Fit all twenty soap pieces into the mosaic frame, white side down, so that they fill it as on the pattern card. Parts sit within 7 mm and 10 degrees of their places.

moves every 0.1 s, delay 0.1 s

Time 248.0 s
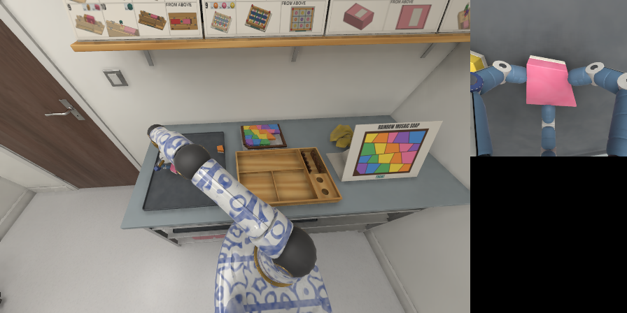C552 R421676367500600500434500575048t500466636i527516633m473515633e473586310

R512476506500499500500
R525483510500497500500
R538487515500496499500
R549489519500495499500e520476504
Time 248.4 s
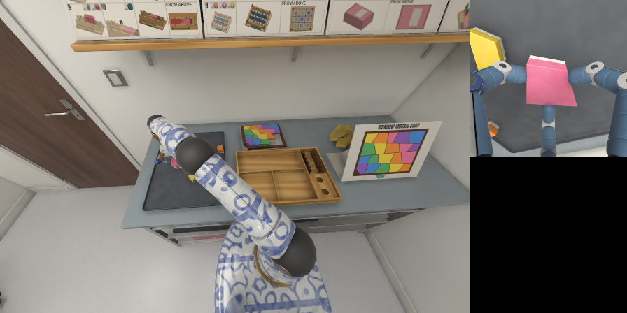C552 R426666369500600500432500574048t500466636i528516633m473515633e477578310

R557491521500494500500e524475505
R563493523500494500500
R565496525500494499500
R564499526500494499500
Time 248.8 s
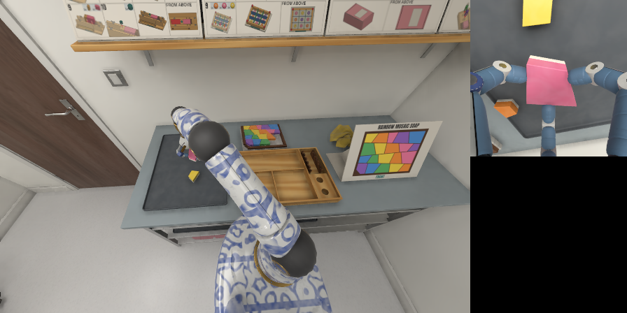C552 R450662378500600501426499568048t500466636i528516633m473515633e488568313

R561501525500494499500
R561501525500494499500
R561500525500494499500
R561499524501494500500
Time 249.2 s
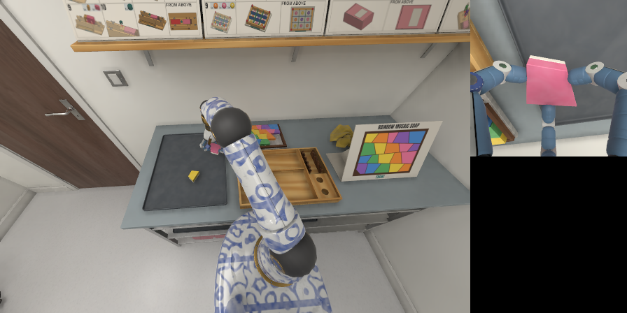C552 R477663389500600501420500561048t500466636i528516633m473515633e500564320

R561498524501494500500t500508497i491494496m508497497
R562498524500494499500e526505515
R563500524500494499500e526507515
R562502524501494500500e529510517
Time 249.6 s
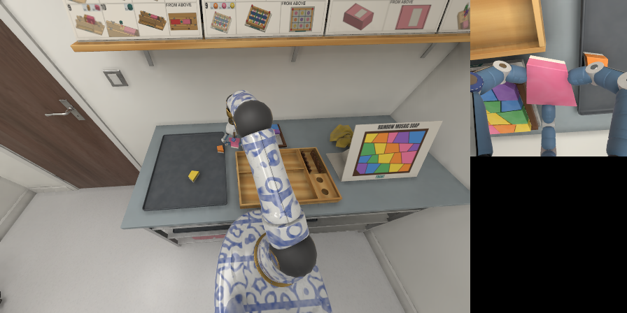C552 R503662400500600501415500553048t500467636i528516633m473515633e512564326

R562504525501494500500
R562505525501494499500
R561507524501494499500
R561507523501494500500
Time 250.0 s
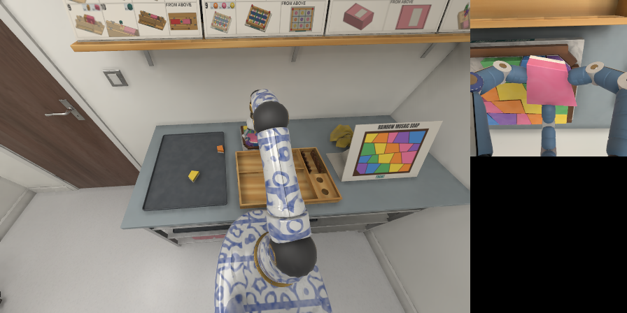C552 R530664411501600502411500545048t500467636i528516633m473515633e526571334

R562506522501494500500
R557505521501495499500
R549504519501495499500
R536503515
